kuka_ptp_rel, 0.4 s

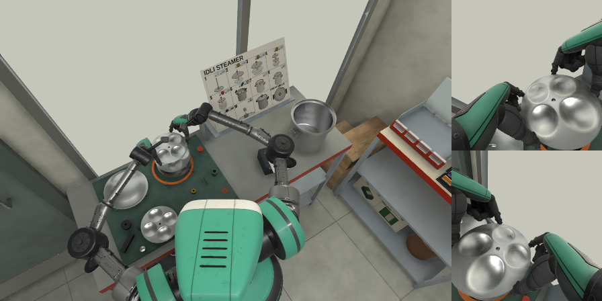R joints 96 41 -81 78 90 -58 19, 643 -119 183, -8 24 -97, 93 38 1, 60, tips 16 -4 125, 15 98 126, 6 43 74, -10 40 66, -22 39 60. L joints 94 30 -79 90 59 -69 69, 615 11 185, 3 -26 -97, -100 -2 -2, 65, tips 10 8 124, 13 -101 125, 6 -43 73, -10 -41 65, -22 -39 58. Torso joints 231. Base. Camera -116 91 1252, 46 -28 -84, -52 -86 0

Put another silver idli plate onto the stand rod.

R: PTP_REL {A1 -0.47, A2 0.24, A3 -0.02, A4 0.00, A5 -0.07, A6 0.38, A7 -0.34}
R: GRIP(58.6)
R: SET_thumb({thumb_x -5.3, thumb_y -3.6, thumb_z -0.8})
R: SET_middle({middle_x 0.0, middle_y 0.0, middle_z -1.1})
R: SET_ring({ring_x 0.1, ring_y 0.0, ring_z -1.1})
R: SET_little({little_x -0.3, little_y 0.0, little_z -1.1})
L: PTP_REL {A1 -0.35, A2 -0.40, A3 -0.25, A4 -0.27, A5 -0.61, A6 0.14, A7 0.44}
L: GRIP(49.2)
